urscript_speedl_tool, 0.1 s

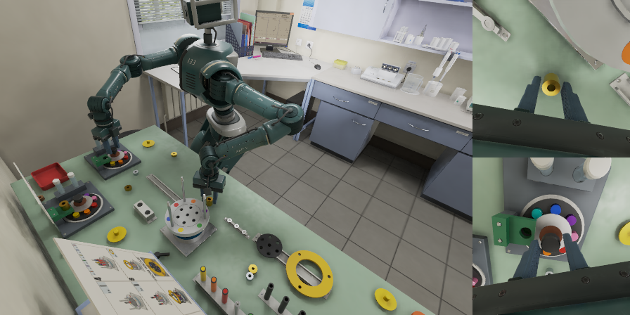R -496 658 820, 0 100 -1, 31 1 95, 37. L -55 709 600, 0 100 -1, -98 0 20, 34. Base. Camera 739, 4 63 77, 100 -7 0

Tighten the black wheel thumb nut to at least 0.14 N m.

speedl(in_tool([0.000, 0.000, 0.000, -0.04, 0.00, -1.99]), a=5) # right
rq_move(168) # right
speedl(in_tool([0.000, 0.000, 0.005, 0.00, 0.00, 0.00]), a=5) # left
rq_move(212) # left
set_base([0.000, 0.000, 0.00])
